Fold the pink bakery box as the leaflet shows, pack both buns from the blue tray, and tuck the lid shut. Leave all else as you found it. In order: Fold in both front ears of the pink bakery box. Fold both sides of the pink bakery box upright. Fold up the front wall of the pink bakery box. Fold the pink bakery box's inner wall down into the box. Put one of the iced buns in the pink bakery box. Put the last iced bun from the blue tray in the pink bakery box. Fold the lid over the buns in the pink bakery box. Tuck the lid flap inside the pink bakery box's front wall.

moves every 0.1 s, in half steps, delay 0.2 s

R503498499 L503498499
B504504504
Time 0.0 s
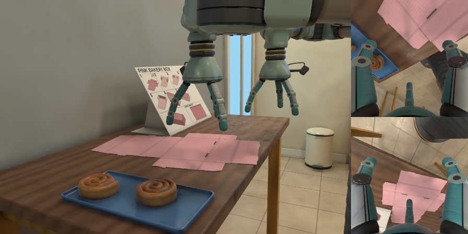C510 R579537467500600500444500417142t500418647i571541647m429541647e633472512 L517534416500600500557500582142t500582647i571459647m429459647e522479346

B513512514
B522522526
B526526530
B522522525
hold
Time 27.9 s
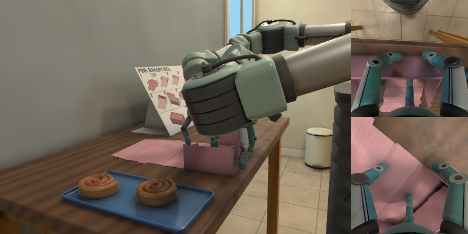C510 R525562465513598513595492469104t500440647i552530647m448530647e580481480 L539561419500600500506500400058t500540647i524486647m462479647e518514354

Li495503500
L505504498i495503500
L505502498i495503500
Li494503500
Rm488503499 Li494503499
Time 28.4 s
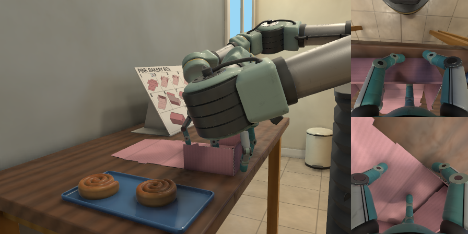C510 R525562465513598513595492469104t500440647i552530647m448530646e580481480 L540562419500600500506500400053t500540647i517491647m462478647e518515353

L503500499i494503499
Li494503499
Li494503499m501500500
L501500498i494503499
Li493503499m501500500
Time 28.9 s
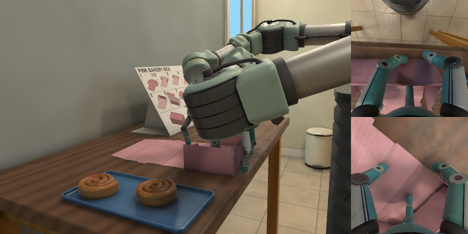C510 R525562465513598513595492469104t500440647i552530647m448530646e580481480 L540563419500600500506500400049t500540647i512494647m461478647e518516353

L501502498i493502499
Rm489503500 Lt500493499i491504495m509504499
Li491503494
Lt500493499i491503495m509505499
Lt500496499i491502496m508504498
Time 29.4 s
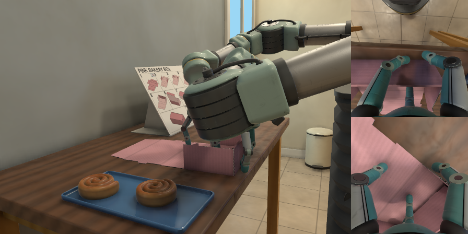C510 R525562465513598513595492469104t500440647i552530647m448530647e580481480 L540563418500600500506500400042t500537646i508498647m463479647e518516353

Rm489503499 Lt500497499i491502496
Lt500497500i490502497m506503499
Rm490503499 Lm506503499
Lt500497500i489503496m507503499
Rm491503499 Lt500496499i487504494m508504498
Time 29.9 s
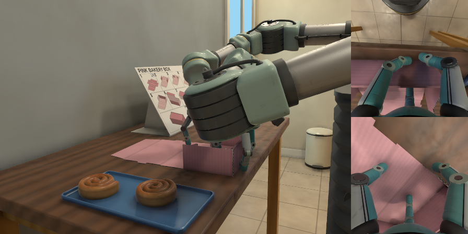C510 R524562465513598513595492469105t500440647i552530647m446530647e580481480 L540563418500600500506500400031t500530645i505501646m469483646e518516353

Lt500494499i486504493m509505498
Rm493503500 Lt500494499i486504493m510505498
Rm494503500 Lt500494498i486504492m511505497
Rm495503500 L500496500t500495498i485504491m512506496
Rm496503500 Lt500495499i484504491m514506496
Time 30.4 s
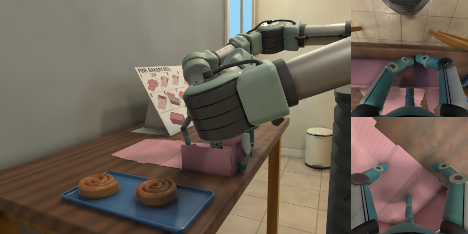C510 R524562465513598513595492469106t500440647i552530647m444530646e580481480 L540563418500600500506500400023t500523644i501504645m473486645e518516353

Lt500496499i483504490m515506495
Rm497503500 Lt500495499i482504489m516507495
Lt500494498i481504487m517508493
Rm498503501 Lt500493498i481505487m518508493
Lt500493497i480505485m519509492
